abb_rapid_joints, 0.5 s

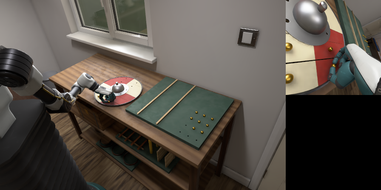R joints 26 -3 50 -43 -85 85, 465 -315 11, -23 -7 -97, 17 -98 3, 2, tips 18 33 106, 18 58 108, 6 44 66, -10 42 58, -21 41 53. Torso joints 460. Base. Camera -532 -626 814, 79 7 -60, 0 -99 -11
MoveAbsJ [25.5,-3.0,49.9,-43.4,-84.7,85.1], vmax, fine, tool0;
g_MoveTo 2.4;
Set_thumb [17.6,33.3,106.3];
Set_index [18.4,57.7,107.6];
Set_middle [6.3,43.8,65.8];
Set_ring [-9.6,42.4,58.1];
Set_little [-21.5,40.8,53.3];
Set_torso [460.0];
Set_base [0.0,0.0,0.0];

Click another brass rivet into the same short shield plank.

MoveAbsJ [25.0,-3.1,52.1,-43.3,-85.9,83.9], vmax, fine, tool0;
g_MoveTo 0.0;
Set_thumb [17.6,37.8,104.3];
Set_index [19.4,51.2,105.2];
Set_middle [6.3,44.9,63.3];
Set_ring [-10.6,42.9,56.6];
Set_little [-21.4,41.3,51.8];
Set_base [0.0,-0.3,0.0];
